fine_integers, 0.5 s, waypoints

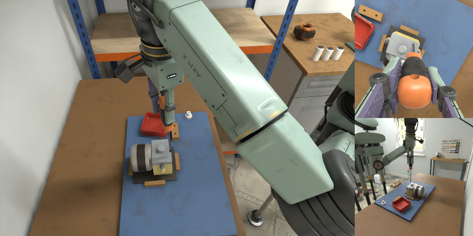R 653 -117 276, -2 0 -100, -24 97 1, 31. Camera 710 239 632, -16 -67 -73, -97 23 0
65288,-11667,27594,3717,-30978,-109,3108

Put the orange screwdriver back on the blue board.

64554,-7070,26613,-12211,-28583,-253,2056
